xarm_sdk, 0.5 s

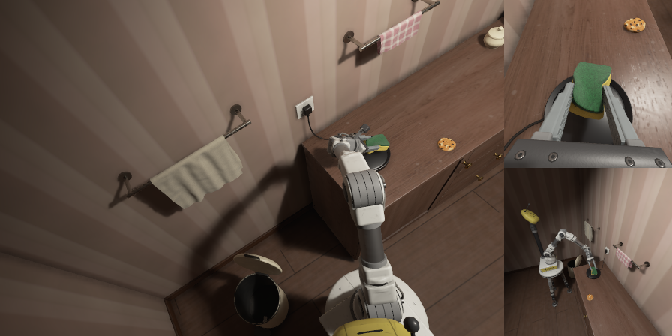R 493 -393 894, 5 -75 -66, -99 6 -14, 43. Camera -9 171 1973, 55 -8 -83, -48 -85 -23
arm.set_servo_cartesian([493.5, -393.0, 893.5, -168.4, -47.7, -102.1])
arm.set_gripper_position(462)

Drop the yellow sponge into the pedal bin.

arm.set_servo_cartesian([470.1, -230.1, 884.0, -168.9, -38.4, -108.4])
arm.set_gripper_position(439)
